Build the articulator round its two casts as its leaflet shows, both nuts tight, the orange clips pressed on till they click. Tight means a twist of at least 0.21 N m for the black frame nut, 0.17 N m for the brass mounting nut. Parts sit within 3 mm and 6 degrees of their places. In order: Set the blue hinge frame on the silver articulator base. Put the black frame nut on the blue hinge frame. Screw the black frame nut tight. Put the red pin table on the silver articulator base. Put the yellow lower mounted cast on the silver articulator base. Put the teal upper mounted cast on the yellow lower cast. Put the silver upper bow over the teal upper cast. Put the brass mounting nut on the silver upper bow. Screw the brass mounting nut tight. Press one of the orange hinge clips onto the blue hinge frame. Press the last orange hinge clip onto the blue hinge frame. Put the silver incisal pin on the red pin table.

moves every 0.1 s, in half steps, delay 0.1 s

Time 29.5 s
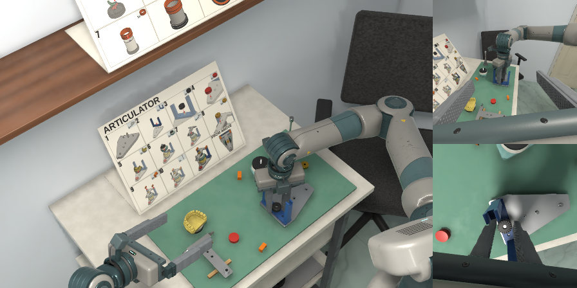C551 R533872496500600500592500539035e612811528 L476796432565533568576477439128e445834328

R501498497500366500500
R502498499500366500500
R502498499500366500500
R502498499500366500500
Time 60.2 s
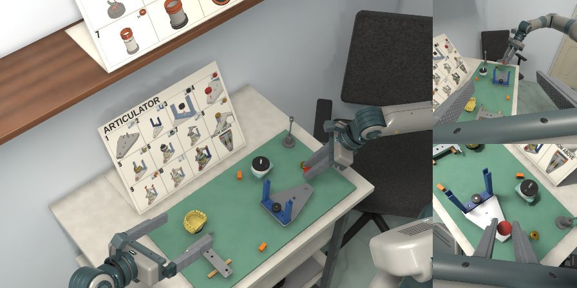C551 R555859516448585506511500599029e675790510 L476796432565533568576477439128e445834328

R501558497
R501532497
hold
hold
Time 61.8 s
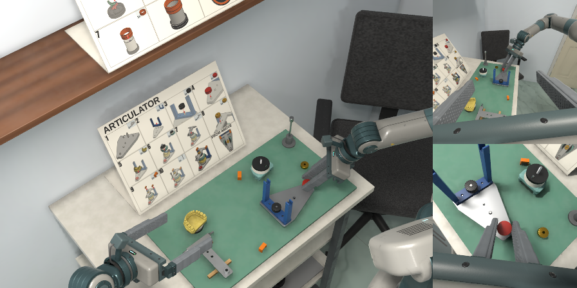C551 R555870516447585506511500599029e673791512 L476796432565533568576477439128e445834328

R499518498
R501516497
R501510497
hold
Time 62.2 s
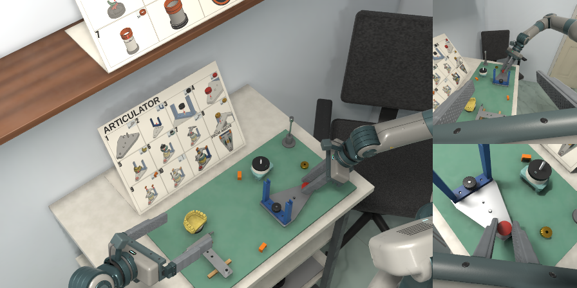C551 R555874516447585506511500599029e672791512 L476796432565533568576477439128e445834328

hold
hold
R499498498500500500516
hold
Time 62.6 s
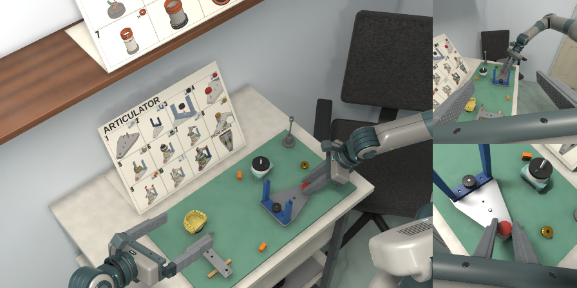C551 R555874515447585506511500599040e672791512 L476796432565533568576477439128e445834328

hold
hold
R501494497
R507480496
R506464494500498500500
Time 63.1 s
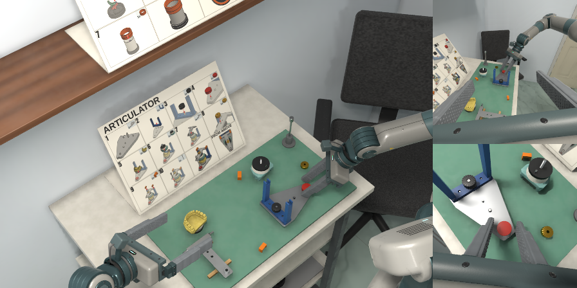C551 R556874516447585506511500599045e673791512 L476796432565533568576477439128e445834328

R485454484501488497505
R452452473500478494500
R415462463501468491500e399490558 Le501500502
R391476458501462489503
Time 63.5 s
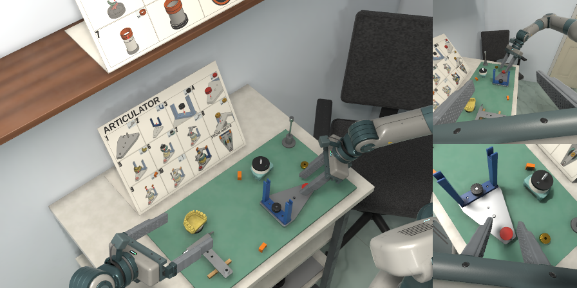C551 R550867512449586501501500600050e667790516 L476796432565533568576477439128e445834328

R380484456501460489500
R376490452501458489504
R376490452503458489500e329476551
R375490453503458489503e324474540
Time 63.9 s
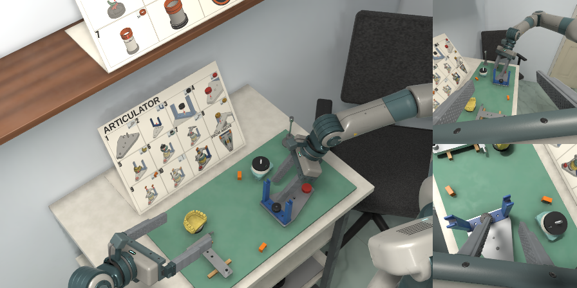C551 R529865505456589489477500597057e641787527 L476796432565533568576477439128e445834329

R373490455505458490500
R373490455505458490503
R375492455505458490500
R375492455506458492503
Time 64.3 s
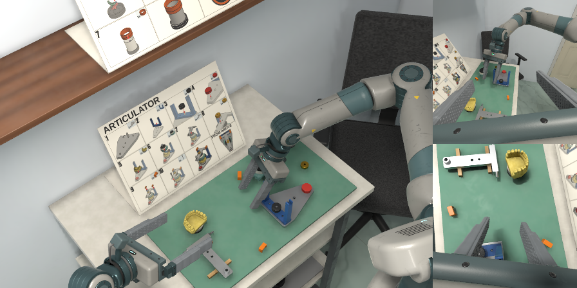C551 R507864498466592482453500588063e611783530 L476796432565533568576477439128e445834329

R375490455506458492500
R376490457508458493500e331490468
R383490459508460493500
R395492463506464494503
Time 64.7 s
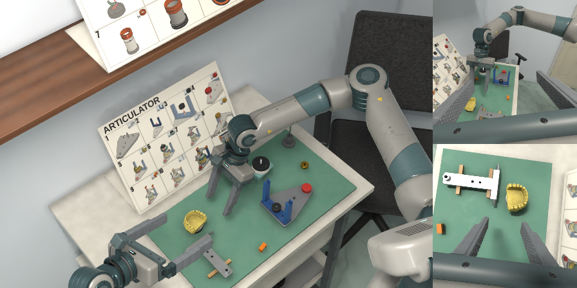C551 R486862491476595478433500574066e584782526 L476796432565533568576477439128e445834328

R420494472505472496500
R444496482504480499500
R469496489
hold
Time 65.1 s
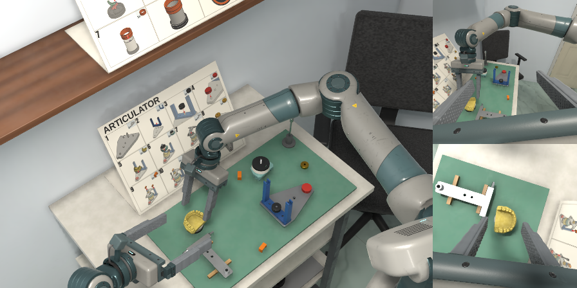C551 R474862487481596477423500564069e569782521 L475796432565533568576477439128e445834328

hold
hold
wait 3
R503498501
hold
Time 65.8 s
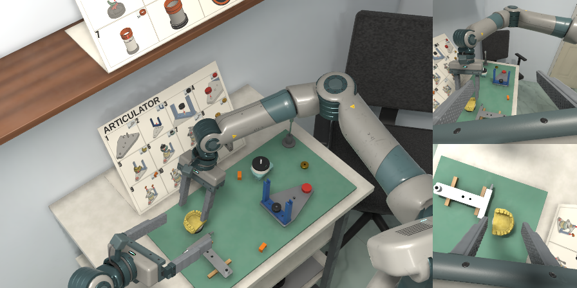C551 R474862487481596477423500564069e569782521 L475796432565533568576477439128e445834328

hold
hold
R501514497
R501532496
R498552492
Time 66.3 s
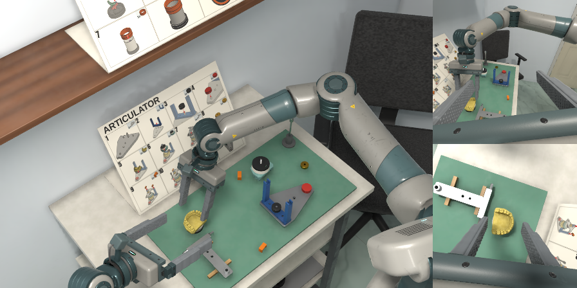C551 R474863487481596477423500564069e569783521 L476796432565533568576477439128e445834328

R495562491502500499500
R495560491
R498546494
R501526496
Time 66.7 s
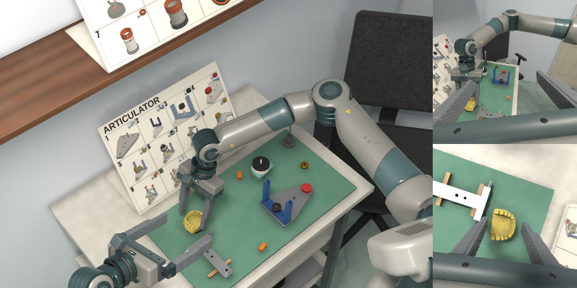C551 R473873486481596478423500564069e566789520 L475796432565533568576477439128e445834328

R501510497
hold
hold
hold
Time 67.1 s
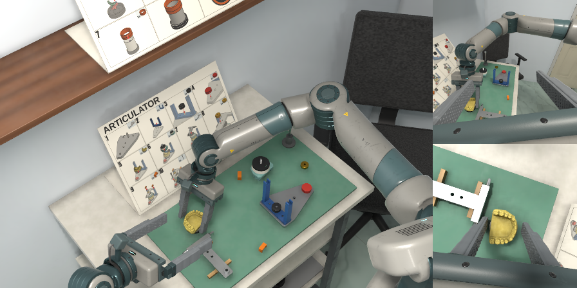C551 R473876486481596478423500564069e566790520 L476796432565533568576477439128e445834328

R502498499500500500473
hold
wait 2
R502488499
R502470499e497482499 Le501500504
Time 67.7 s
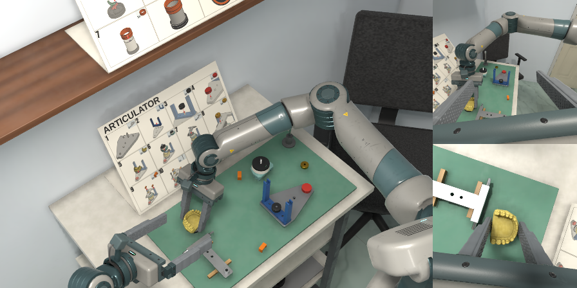C551 R473876486481596478423500564055e566789520 L475796432565533568576477439128e445834328

R501440497e497466499
R503408497e504452501
R511390501500506500500e518442505
R525382507500518500500
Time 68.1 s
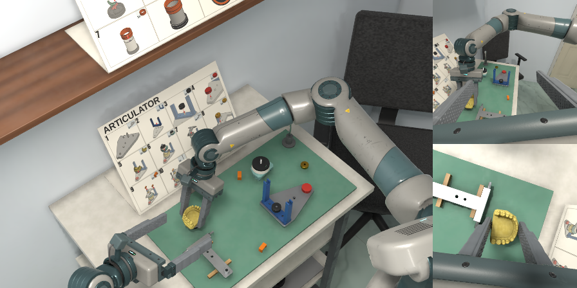C551 R473866486481596478423499564055e568782520 L475796432565533568576477439128e445834328

R543396512500530500500
R557420516500540500500
R566446517498544501500
R569466519497548499500
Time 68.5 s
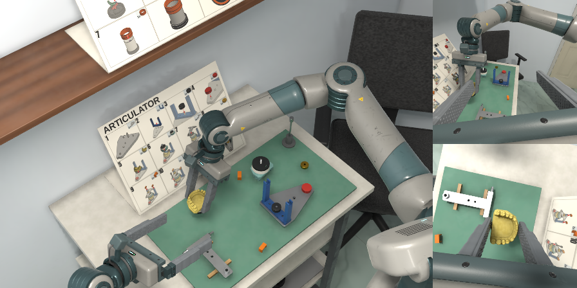C551 R480849488477596482436499577055e578773523 L476796432565533568576477439128e445835328

R569478519497548499500
R569484521499550498500
R571488520500548500500e564482512
R570488518500548500500e564482510
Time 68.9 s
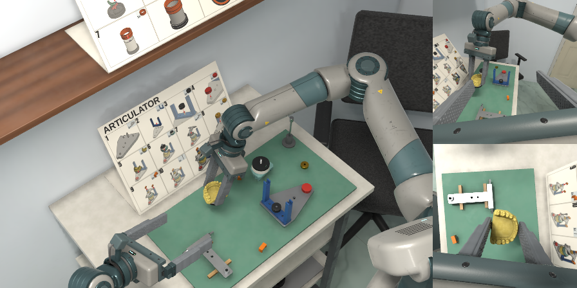C551 R491846491473596488460500592055e591769526 L476796432565533568576477439128e445834328

R570488518500548500500
R570488518500550500500
R571490520499550498500
R571490520499548498500
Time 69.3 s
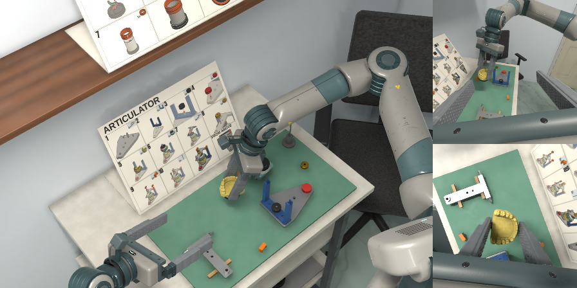C551 R503844495470595497488500599055e603767528 L476796432565533568576477439128e445834328

R571490520499548498500
R571488520500548500500
R573488519500550500500e556492499
R573488519500550500500e554494498
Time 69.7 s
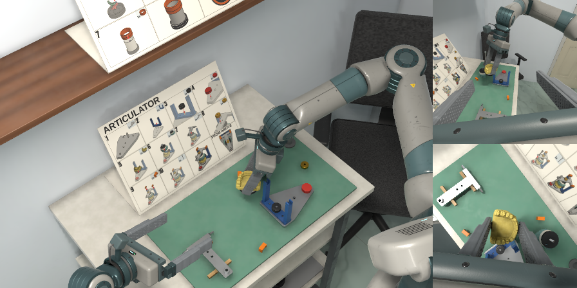C551 R515843499471596505517500599055e613767528 L476796432565533568576477439128e445834328

R572490517499548498500
R570490518501548497500
R572492517501548497500
R573496519500550500500
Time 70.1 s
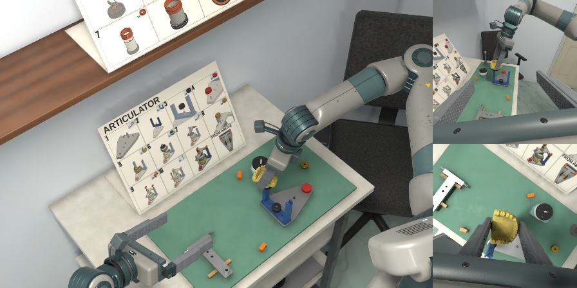C551 R527841502474596513544500590055e622767528 L476796432565533568576477439128e445834328

R573504519500550500500
R575516519500550500500
R568538517501544497500
R554566513502536499500e521532502
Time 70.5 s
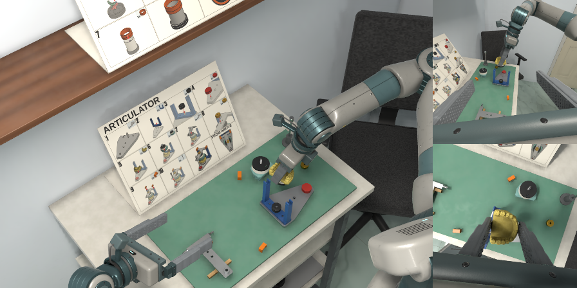C551 R539843506478596520568500573055e631770527 L476796432565533568576477439128e445834328

R538590507500524500500e509536503
R520602502500514500500e492538507
R510594499e488536508
R503574497e481532506
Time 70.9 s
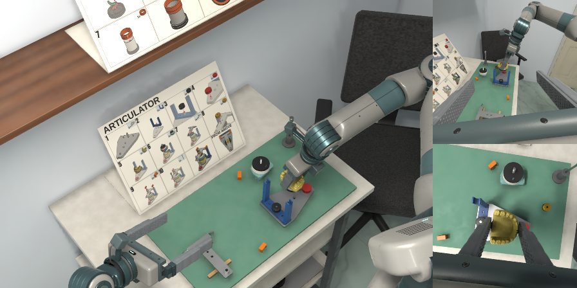C551 R545858507482596523578500563055e632777528 L476796432565533568576477439128e445834328

R501548497e487518504
R501524497e492510502
hold
hold
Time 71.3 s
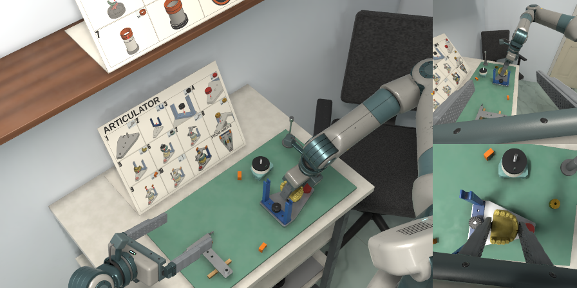C551 R545867507482596523578500563055e630779529 L476796432565533568576477439128e445834328

hold
hold
hold
R499496496
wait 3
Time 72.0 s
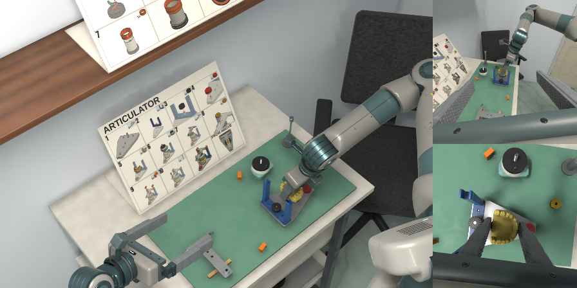C551 R545867507482596523578500563055e630779529 L476796432565533568576477439128e445834328

hold
R501506496
R498514494
R498520494500498500500
R499518496
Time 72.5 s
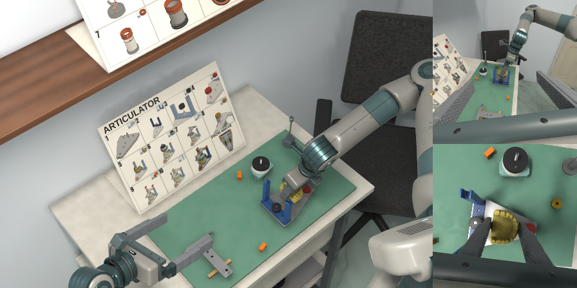C551 R545868507482596523578500563055e629780529 L476796432565533568576477439128e445834328

R499516498
R501514497
R501510497
hold
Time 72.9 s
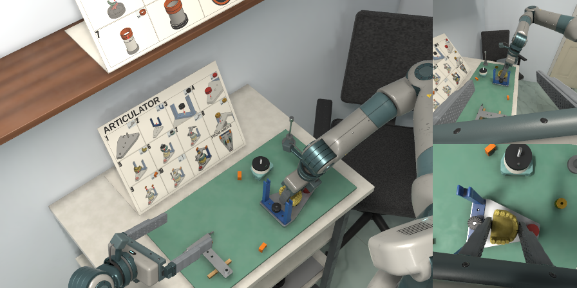C551 R544872507482596522577500563055e628782529 L476796432565533568576477439128e445834328

hold
R501500497500500500515
R501500497500500500509
hold
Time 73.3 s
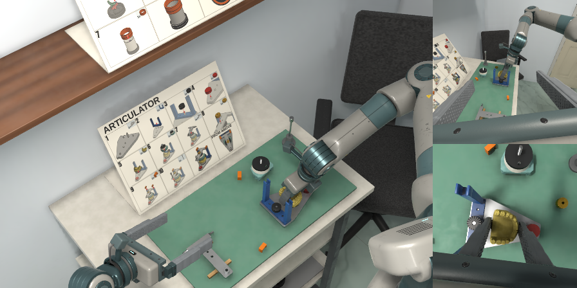C551 R544872507482596522577500563068e629782529 L476796432565533568576477439128e445834328

hold
R501494497
R503480497
R505460494
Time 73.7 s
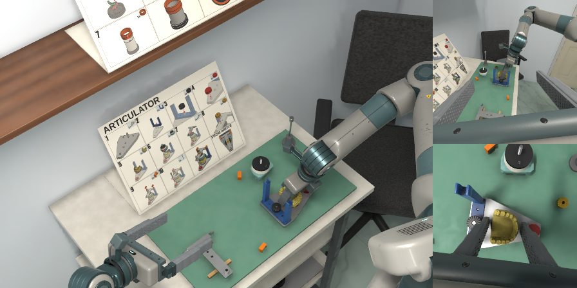C551 R545872506482596522577500563064e629782529 L476796432565533568576477439128e445834328

R506434492
R507412489502500499504e511460495
R505392494503496501500e520456492
R499386504503490503504e526454488
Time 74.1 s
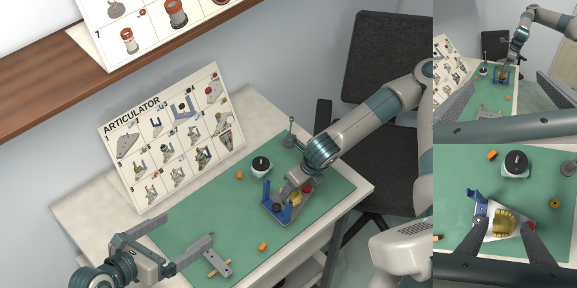C551 R545859506481595523577500564068e632776528 L476796432565533568576477439128e445834328

R482404531506480505500
R465430555509470508504
R451466578510462512500
R442490589510458514504
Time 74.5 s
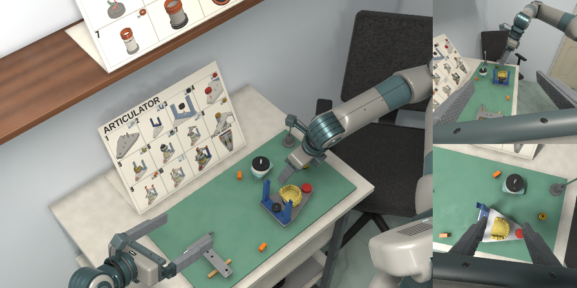C551 R541845513474594523567500575073e638773526 L476796432565533568576477439128e445834328

R439508594511458515500
R437520593511460515500e504518501
R443536580510466514500
R450550563508472512500
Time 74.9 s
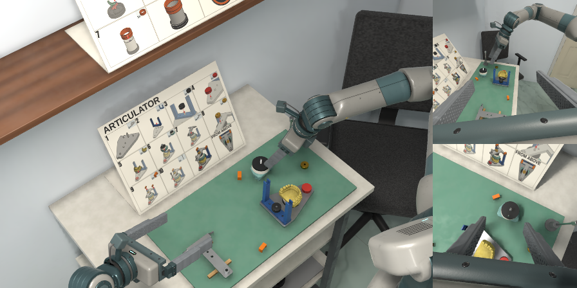C551 R530848529461590520547500588077e640777526 L476796432565533568576477439128e445834329

R466552538
R481546519504492505504
R491528505
R497514499500500500497
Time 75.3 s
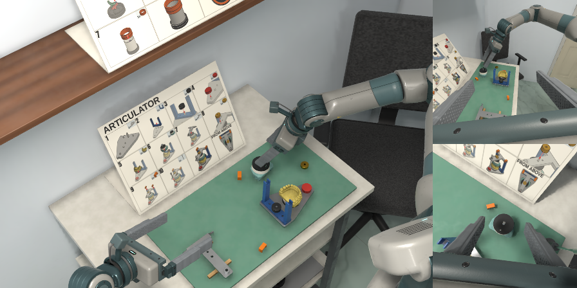C551 R526857534457588519541500591081e638779527 L476796432565533568576477439128e445834329

R499502498500500500500
hold
hold
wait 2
R497512499
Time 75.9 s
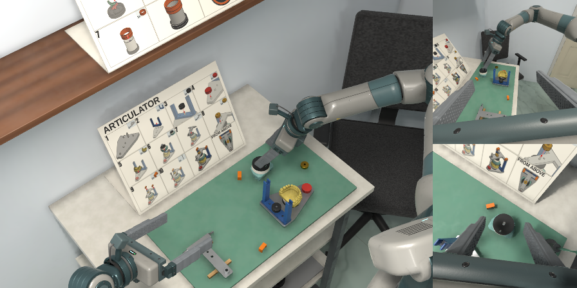C551 R525857534457588519541500591079e638780527 L476796432565533568576477439128e445834328

R494530500
R489550504
R487560504e469512508
R487556504
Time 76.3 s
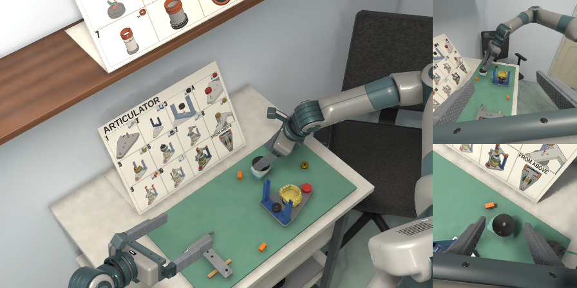C551 R524864535457588519541500591079e635782528 L476796432565533568576477439128e445834328

R490544501
R496526499
hold
hold
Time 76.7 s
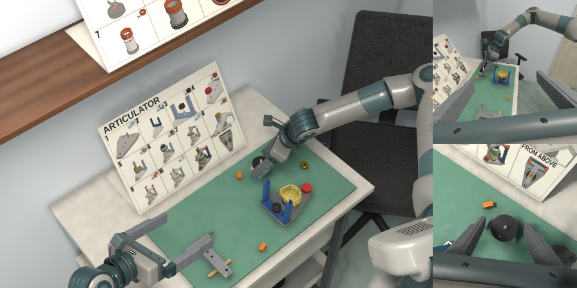C551 R522870535457588519541500591079e632783529 L476796432565533568576477439128e445834329

hold
R499498498500500500462
hold
hold
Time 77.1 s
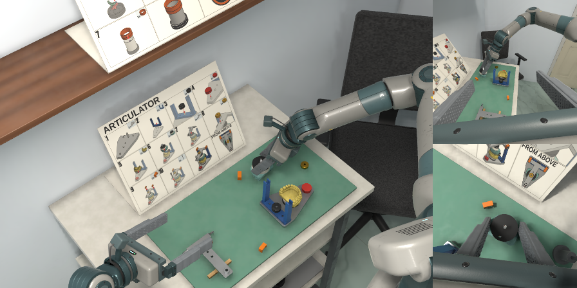C551 R522870535457588519541500591053e632783529 L476796432565533568576477439128e445834329

hold
R501494497
R501480497
R501462497501502502500
R505444494501510502500
R509436487500518500500
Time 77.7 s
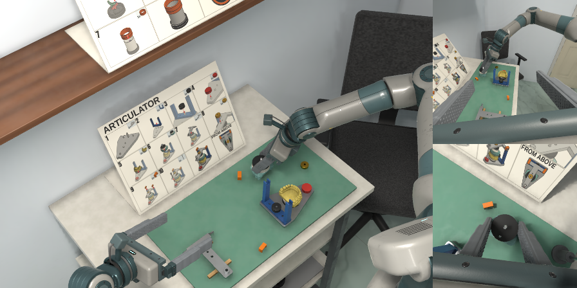C551 R522867536457588519541500591053e633782528 L476796432565533568576477439128e445834329

R513442481502530499500
R516456478502538499500e486482502
R520466475500544500500e478484503
R521474475500546500500e474482504
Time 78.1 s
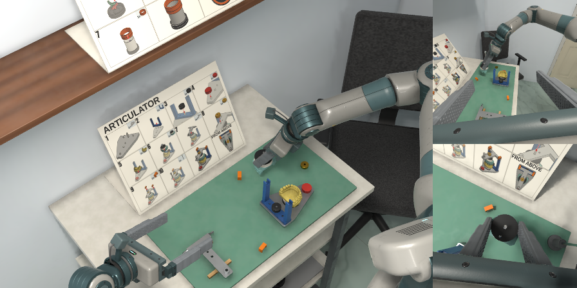C551 R525859533461588527556500583053e632779528 L476796432565533568576477439128e445834328

R523478474500546500500
R521480475500546500500
R523482474500546500500
R523484472500546500500
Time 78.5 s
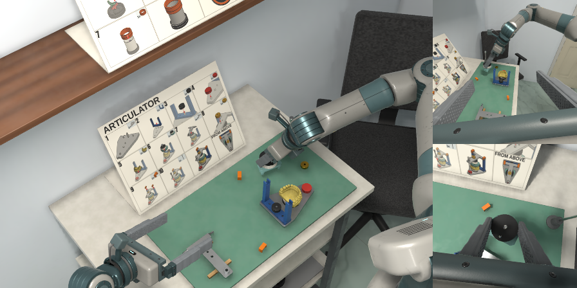C551 R528855529469588536577500564053e628777529 L476796432565533568576477439128e445834328

R523486472500546500500
R523486472500546500500e446484502
R523486472499546498500
R525484471501546497500
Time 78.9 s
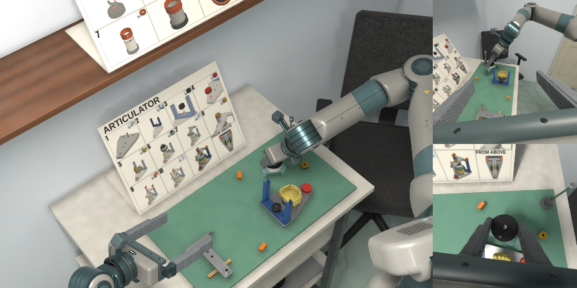C551 R532853525480588543591501541053e620775529 L476796432565533568576477439128e445834328

R527486471499546498500
R524486470500546500500
R524488470500546500500
R524488470502546499500e447486498
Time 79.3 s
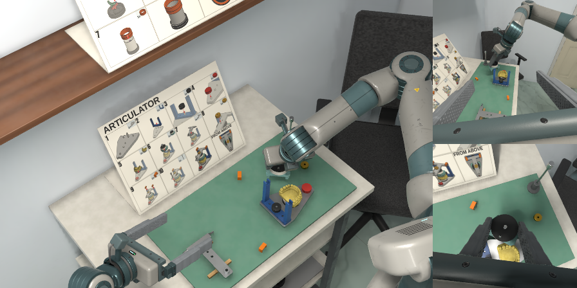C551 R536851520493588546599500516053e613773529 L476796432565533568576477439128e445834328

R526488469502546499500
R524488470500546500500
R526488469500546500500
R524490470500548500500
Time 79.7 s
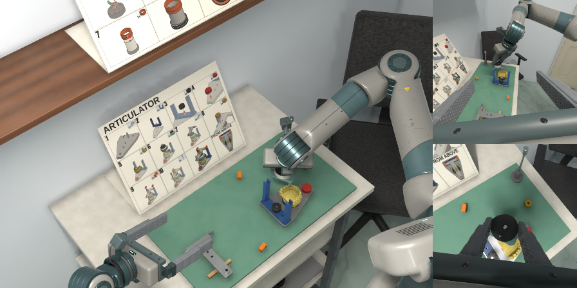C551 R540850515505588547599500488053e605772529 L476796432565533568576477439128e445834329

R524490470500548500500
R524492468500546500500
R522494468500542500500e467492495
R520498471500538500500e469482493
